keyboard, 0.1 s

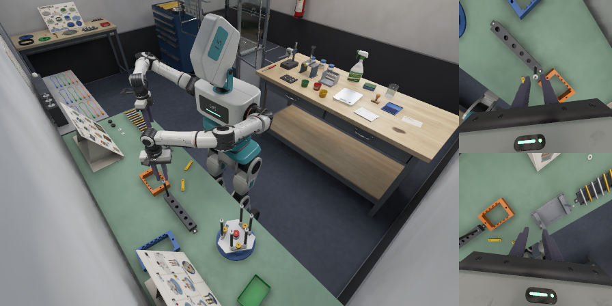R -443 824 1055, 0 100 0, 2 0 100, 37. L -324 900 727, 0 100 0, -100 0 -8, 28. Base. Camera 1935, 0 71 70, 100 0 0

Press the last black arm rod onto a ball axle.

L> f10
